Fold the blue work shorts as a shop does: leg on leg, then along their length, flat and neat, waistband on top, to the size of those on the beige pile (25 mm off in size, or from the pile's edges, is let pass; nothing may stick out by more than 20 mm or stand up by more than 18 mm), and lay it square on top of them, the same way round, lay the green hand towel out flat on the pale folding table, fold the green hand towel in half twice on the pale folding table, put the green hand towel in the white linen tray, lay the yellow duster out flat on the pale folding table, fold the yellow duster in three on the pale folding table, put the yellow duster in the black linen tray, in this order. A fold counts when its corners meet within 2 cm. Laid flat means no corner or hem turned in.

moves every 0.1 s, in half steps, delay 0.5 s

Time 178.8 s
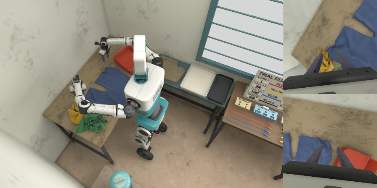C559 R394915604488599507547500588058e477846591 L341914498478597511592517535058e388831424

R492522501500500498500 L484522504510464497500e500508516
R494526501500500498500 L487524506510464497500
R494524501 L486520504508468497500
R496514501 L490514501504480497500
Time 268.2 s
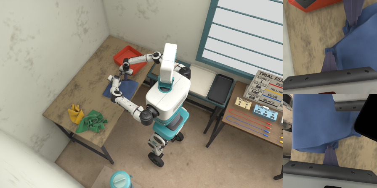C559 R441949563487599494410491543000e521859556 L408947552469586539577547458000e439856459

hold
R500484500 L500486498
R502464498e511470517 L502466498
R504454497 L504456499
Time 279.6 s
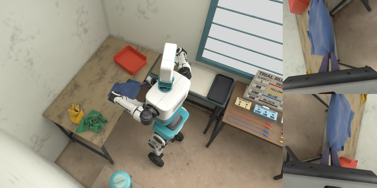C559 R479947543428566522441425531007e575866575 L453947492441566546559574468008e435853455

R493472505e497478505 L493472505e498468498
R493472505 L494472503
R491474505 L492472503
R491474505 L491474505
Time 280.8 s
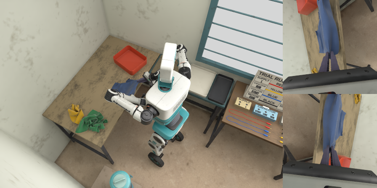C559 R474932546428566522441425531007e575857577 L448932495441566546559574468007e432839451

hold
R495480505 L494478503
R489458506 L487456506
R487448506 L485448506
R487448506 L485450506
R485448508e499464504 L485448506e498448474
R487448508 L485448506
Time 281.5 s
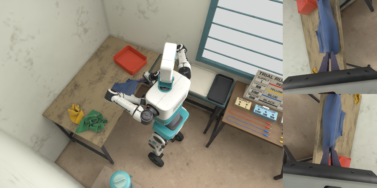C559 R474930546428566522441425532007e575857577 L448930496441566546559574468007e432837451

R487448508 L487448508
R487448508 L487450508
R485450510 L487450508
R487454510 L487452506e503458469
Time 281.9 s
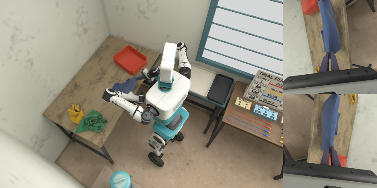C559 R471919548428566522441425532007e575850578 L445919497441566546559574468007e430826445

R491470505 L492470503
R496488503
hold
hold
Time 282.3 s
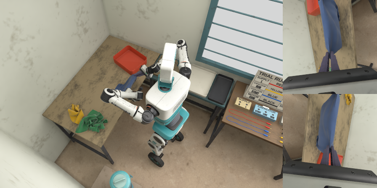C559 R468908549428566522441426531007e574843579 L442908499441567546559574468007e430817438

hold
hold
hold
hold
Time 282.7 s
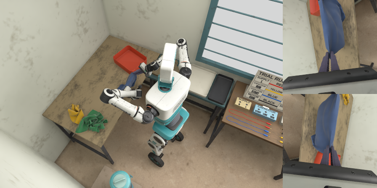C559 R467904550428566522441426531007e574841579 L441904499441567546559574468007e430814436

L500498500
hold
hold
hold
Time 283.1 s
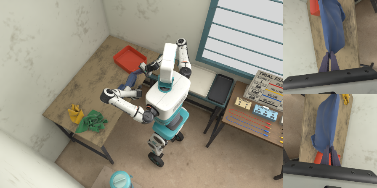C559 R467904550428566522441425531007e574841579 L441904499441566546559574468007e430814436

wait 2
R494476503 L494478503
R491454505e500468498 L489454506
R487444506 L487444506
R486444504 L487444506e509460462
R487444506 L487444506
R489444506 L487444506
R487444506 L487446506
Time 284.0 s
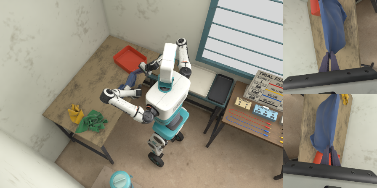C559 R466900551428566522441425531007e574838578 L440899500441566546559574468007e431810432

R485446508 L487446506
R485446508 L487446506e511472468
R487446508 L487446506
R489446508 L487446508
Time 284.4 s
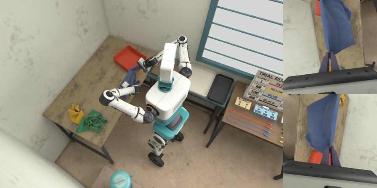C559 R463888552428566522441426532007e574832578 L437887501441567546559574468007e432803424

R489446508 L487446506
R487444506 L487444506
R489448506e497474492 L488446504e512484474
R492468503 L492468501
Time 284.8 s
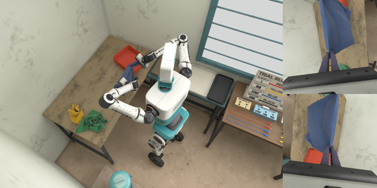C559 R460876554428566522441426531007e573826577 L434876503441567546559574468007e434797417

hold
hold
hold
hold
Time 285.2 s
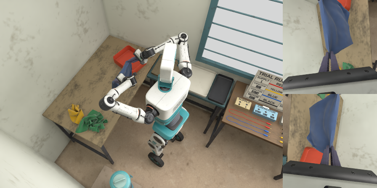C559 R457864555428566522441426531007e573821575 L431864504441567546559574468007e436794411

hold
hold
hold
hold
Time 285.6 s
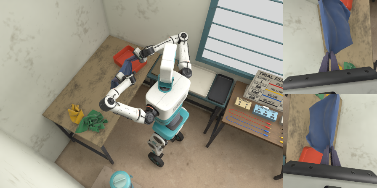C559 R457863555428566522441426531007e572820575 L431863504441567546559574468007e437794410

hold
L500498500
hold
hold
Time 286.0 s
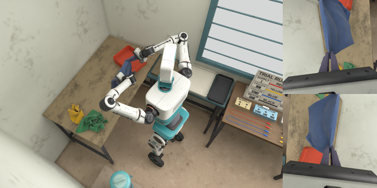C559 R457863555428566522441425531007e572820575 L431863504441566546559574468007e437794410

hold
hold
hold
hold
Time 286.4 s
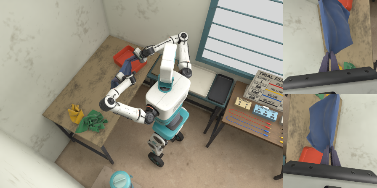C559 R457863555428566522441425531007e572820575 L431863504441566546559574468007e437794410

hold
hold
hold
hold
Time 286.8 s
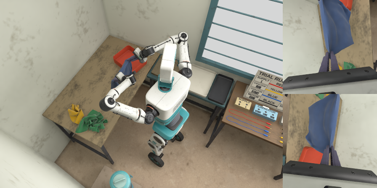C559 R457863555428566522441425531007e572820575 L431863504441566546559574468007e437794410

hold
hold
hold
hold
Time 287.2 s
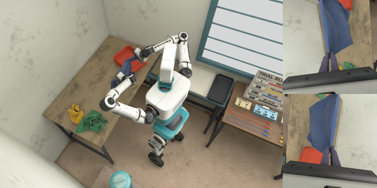C559 R457863555428566522441425531007e572820575 L431863504441566546559574468007e437794410

hold
hold
hold
hold
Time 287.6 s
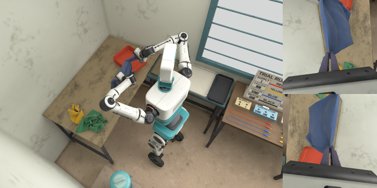C559 R457863555428566522441425531007e572820575 L431863504441566546559574468007e437794410

hold
B500500499
B500500493
B500500484
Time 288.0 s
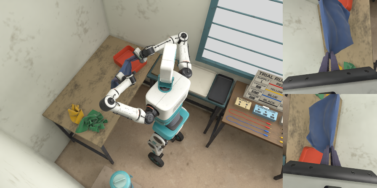C559 R457863555428566522441425531007e572820575 L431863504441566546559574468007e437794410

B500500474
R503498504 L502500502 B500500465
B500500456
L502498502 B500500448
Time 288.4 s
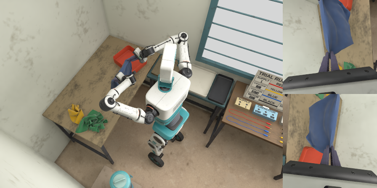C559 R458863556428566523441425532007e573820575 L431863505441566546559574468007e436794411

R502500500 B500500441
B500500435
R502500500 B500500430
B500500426
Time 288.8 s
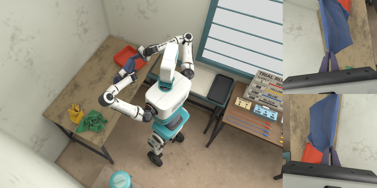C559 R467863563430566528444425537007e582820573 L436863514445566551556574463007e434794418

R502498500 B500500422
R502498500 B500500420
L502500500 B500500419
B500500420
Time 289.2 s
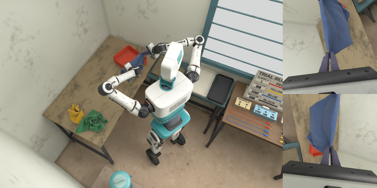C559 R494863577438566542453425548007e610820561 L453863536457566561547574452007e431794444

B500500421
B500500423
B500500427
B500500433
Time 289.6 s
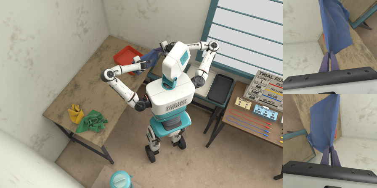C559 R526863585450566556466425557007e636821542 L478863555473567570534574442007e434794472

B500500438
B500500445
L498498500 B500500452
B500500461
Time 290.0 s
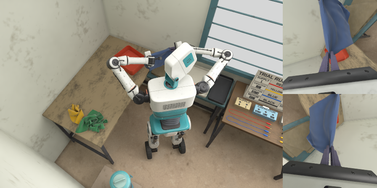C559 R559863585464566566480425564007e655821518 L505863568490567574519574436007e443794497

R498500500 B500500469
L498500498 B500500479
B500500488
R498498500 L496498499
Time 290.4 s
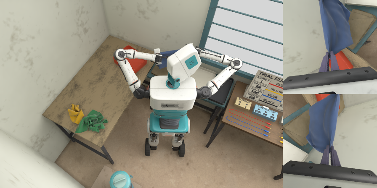C559 R583863581476566571491425566007e666821498 L526863573503566575508574434007e453794513

hold
hold
L500500500
hold
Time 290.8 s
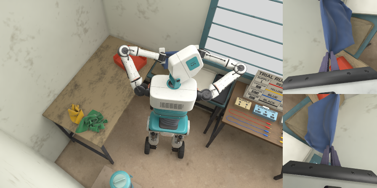C559 R592863578481566573496425566007e669821490 L535863574508566574504574433007e457794520

R500500500
hold
hold
hold
